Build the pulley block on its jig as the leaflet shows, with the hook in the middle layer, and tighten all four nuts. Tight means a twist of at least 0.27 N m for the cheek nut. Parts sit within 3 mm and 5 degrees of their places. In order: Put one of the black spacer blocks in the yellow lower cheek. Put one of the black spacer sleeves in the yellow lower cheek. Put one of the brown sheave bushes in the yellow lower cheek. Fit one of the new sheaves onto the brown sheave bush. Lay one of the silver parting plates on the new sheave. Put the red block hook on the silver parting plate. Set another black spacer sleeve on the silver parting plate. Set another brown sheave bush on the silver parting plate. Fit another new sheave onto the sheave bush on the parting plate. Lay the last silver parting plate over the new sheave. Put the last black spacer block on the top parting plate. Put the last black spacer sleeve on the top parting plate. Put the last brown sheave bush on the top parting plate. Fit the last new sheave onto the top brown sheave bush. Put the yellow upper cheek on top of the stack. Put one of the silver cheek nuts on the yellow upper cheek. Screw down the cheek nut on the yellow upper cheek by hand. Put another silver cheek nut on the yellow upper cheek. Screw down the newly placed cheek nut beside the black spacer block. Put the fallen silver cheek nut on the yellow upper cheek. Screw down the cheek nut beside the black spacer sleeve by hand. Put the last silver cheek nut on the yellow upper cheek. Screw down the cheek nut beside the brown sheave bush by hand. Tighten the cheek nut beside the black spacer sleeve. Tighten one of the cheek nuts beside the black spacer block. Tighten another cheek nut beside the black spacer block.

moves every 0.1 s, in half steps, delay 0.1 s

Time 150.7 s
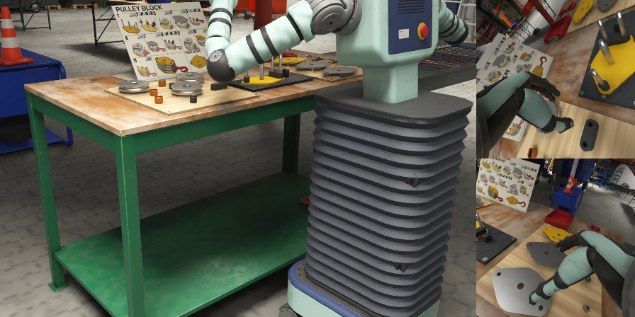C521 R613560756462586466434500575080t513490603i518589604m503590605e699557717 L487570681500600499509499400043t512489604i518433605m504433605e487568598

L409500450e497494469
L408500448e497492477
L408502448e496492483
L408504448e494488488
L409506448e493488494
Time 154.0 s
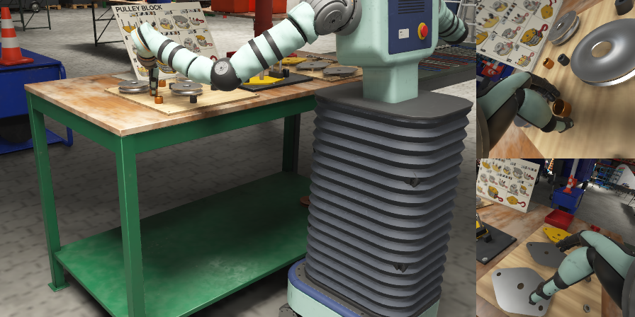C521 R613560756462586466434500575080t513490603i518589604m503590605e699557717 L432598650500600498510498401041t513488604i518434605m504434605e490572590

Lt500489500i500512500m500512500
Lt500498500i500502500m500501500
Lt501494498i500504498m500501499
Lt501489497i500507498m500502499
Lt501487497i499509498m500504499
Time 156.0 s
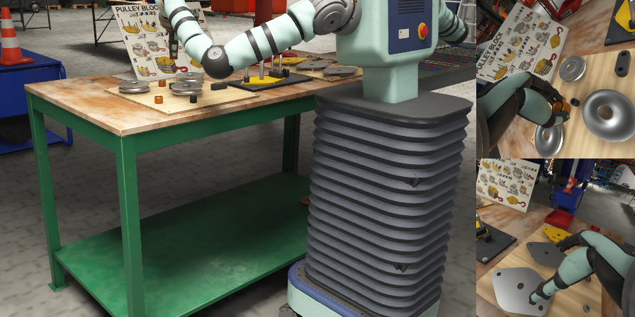C521 R613560756462586466434500575080t513490603i518589604m503590605e699557717 L451569661498600497510498401019t513477604i517446605m503444605e485563588

L591492558e502510525
L593494559e503508531
L594496557e503508538
L594498555t500488497i500507498m501505498e505506542
L594496555e503504548
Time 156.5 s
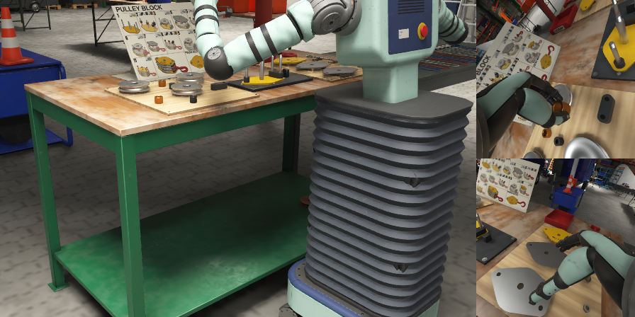C521 R613560756462586466434500575080t513490603i518589604m503590605e699557717 L479568678499600497510497401019t513477604i518446605m503444605e486566597

L594494555e504502554
L592496554e507502557
L589496552e511500560
L589496550e512498562
L587494549e515496567
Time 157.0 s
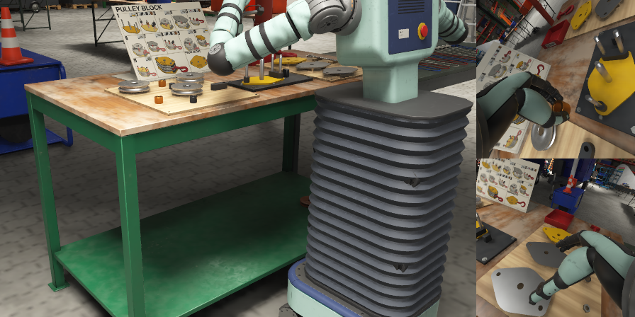C521 R613560757462586466434500575080t513490603i518589604m503590605e699557717 L502568692499600497510498401019t512477604i518446605m504444605e487565610

L583498548e521500567
L578506545
L558514532
L535518516
L516512504
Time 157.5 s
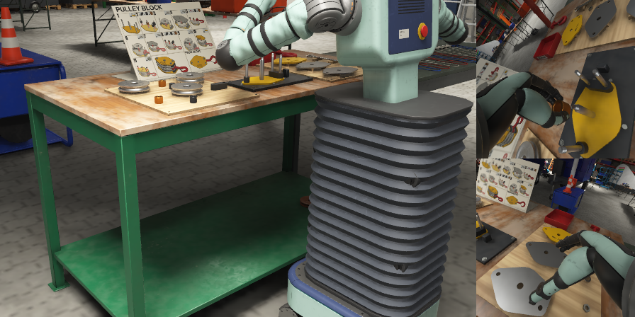C521 R613560757462586466434500575080t513490603i518589604m503590605e699557717 L522571704499600497510498401019t512477604i518446605m504444605e494566627

L505502497
L501498496
hold
hold
Lt502488496m500506497
L499496496
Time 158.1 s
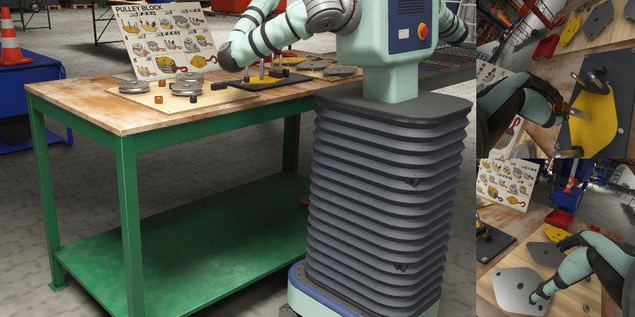C521 R613560757462586466434500575080t513490603i518589604m503590605e699557717 L523572704499600498510498401019t512477604i518446605m504444605e494567627

L497496495
hold
hold
hold
L502498499
L506502499502500500500
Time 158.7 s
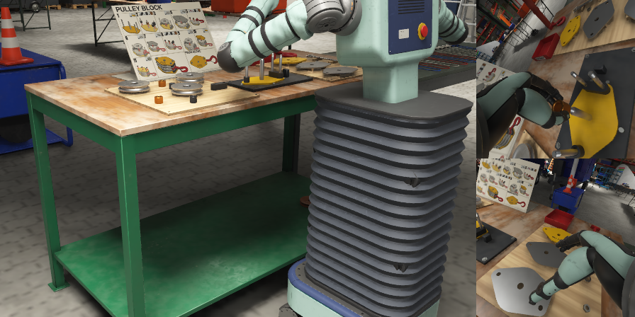C521 R613560757462586466434500575080t513490603i518589604m503590605e699557717 L522572704499600498510498401019t513477604i518446605m503445604e494567626

L509504498504500501500
L507504497
L502506499
L500508498
L501508496
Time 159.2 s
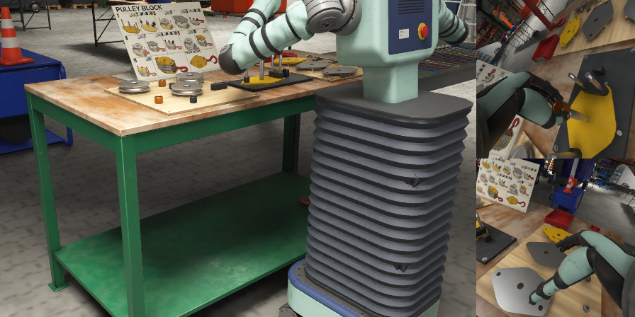C521 R613560757462586466434500575080t513490603i518589604m503590605e699557717 L524574705499600499510500401019t513477604i518446605m503445604e495568626

L501506496
L500506498
L500506498t500488497
L501508496
L500508498
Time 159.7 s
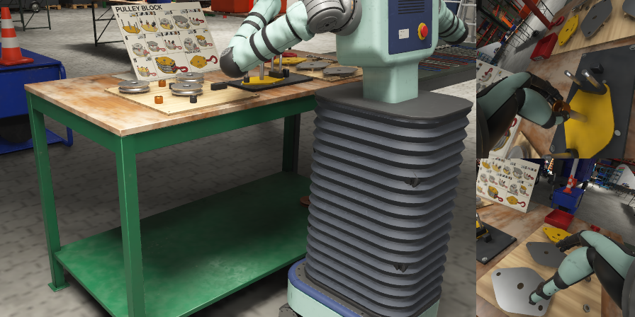C521 R613560757462586466434500575080t513490603i518589604m503590605e699557717 L524577705499600499510499400019t513477604i518446605m503445604e496570625

L500506498e508512500
hold
hold
hold
hold
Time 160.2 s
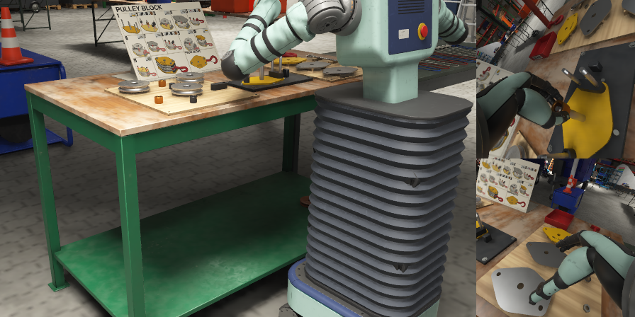C521 R613560757462586466434500575080t513490603i518589604m503590605e699557717 L524579705499600499510499401019t513477604i518447605m503445604e497572625

L500514498
L499530498
L499538498
L500540498
L500540500
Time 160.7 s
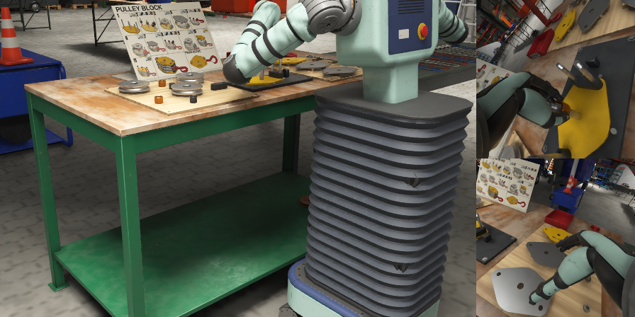C521 R613560756462586466434500575080t513490603i518589604m503590605e699557717 L524585705499600499510499400019t512477604i518447605m503445604e499576622

L500540500
L500534500i499504499
L500526498
L500512498t501488497i499503500
Lt501489498i500502500m501504499
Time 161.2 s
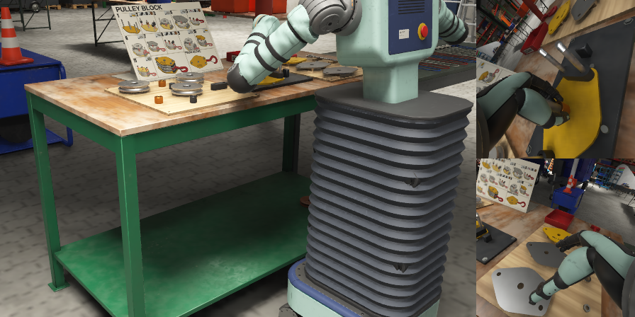C521 R613560756462586466434500575080t513490603i518589604m503590605e699557717 L524595705499600499510499400019t512478604i518448605m503445604e502581619

Lt501490498
Lt501488497i500503499
Lt500491498m500504499
Lt500497500i500501500m500501500
L499494498t500501500i500499500m500499500
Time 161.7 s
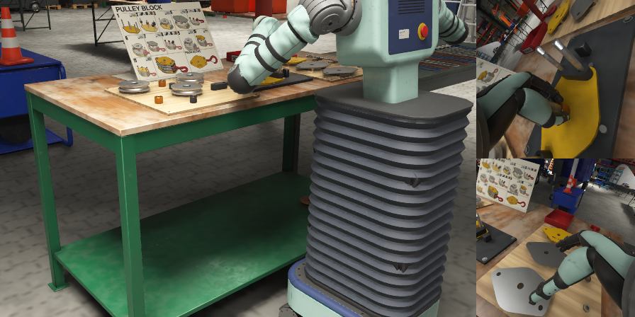C521 R613560757462586466434500575080t513490603i518589604m503590605e699557717 L524595705499600499510499400019t512478604i518448605m504444605e502581618

L499488498t500501500i500498500
L499482498t500502500i500497500m500498500
L501466496t500502500i500497500m500497500
L501448496t500505499i500493500m500494500e491480521
L501426496t500510499i500487500m500489500e485466529
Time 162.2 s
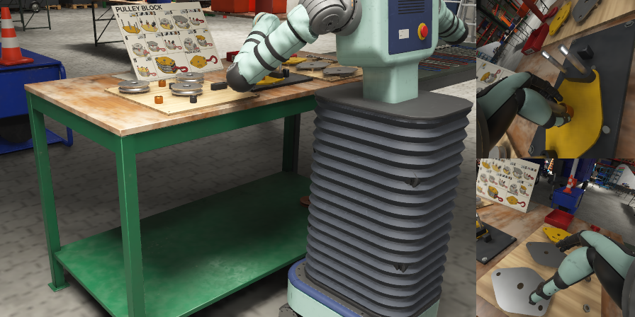C521 R613560757462586466434500575080t513490603i518589604m503590605e699557717 L524590705499600500510500400025t513481605i518444605m504442605e500578621

L495412495t500514499i500483500m500484500e476452531
L469420484500494500500t500517500i500481500m500482500
L440438474500488500500t500518500i500481500m500481500
L420460465500484500500t500518499i500482499m500481499
L410478463498480500500t500518495i500483495m500481495e475486457
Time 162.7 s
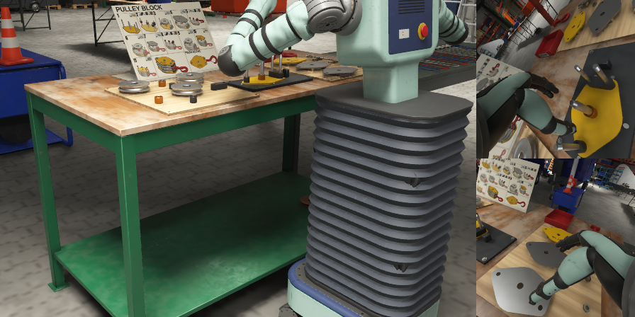C521 R613560757462586466434500575080t513490603i518589604m503590605e699557717 L517572702499600500515500401066t512499604i518421606m504421605e493568623

L408490464498478500500t500517492i500484491m500482491
L408498464500478500500t498517490i500483488m500482488
L408500462500476500500t498512491m500489492
L407500460500476500500m500494496e489498458
L405500457500474500500e492500463
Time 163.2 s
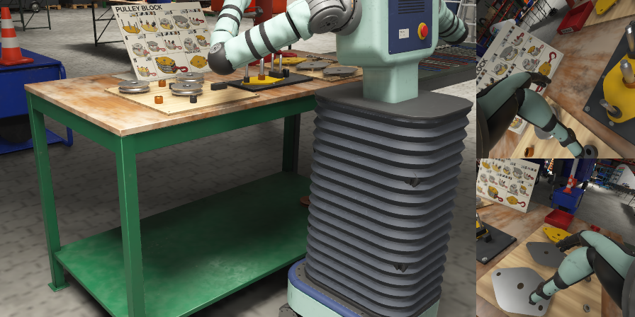C521 R613560757462586466434500575080t513490603i518589604m503590605e699557717 L489570692500600499537499407081t511526594i518395593m503393594e487565607

L403498459500474502500t502502498e493496468
L404498463500474502500e494492474
L405498466500474502500e494490480
L408498464500474502500t501500500e493490484
L409498460500472500500e493490486
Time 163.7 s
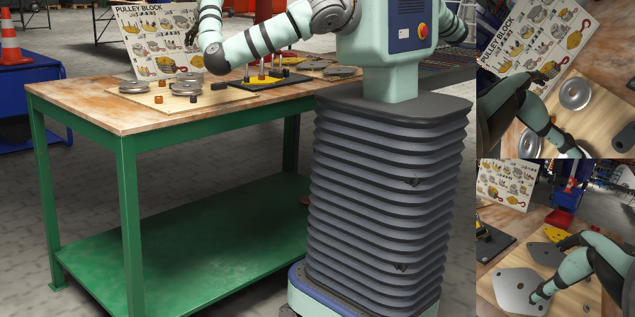C521 R613560756462586466434500575080t513490603i518589604m503590605e699557717 L465570683501600499556499417081t512529591i518393592m503392593e485563601

L407500460500472500500e494490490
L407500460500474502500e495488495
L406504462500476502500
L408508462500476502500
L410514463500476502500
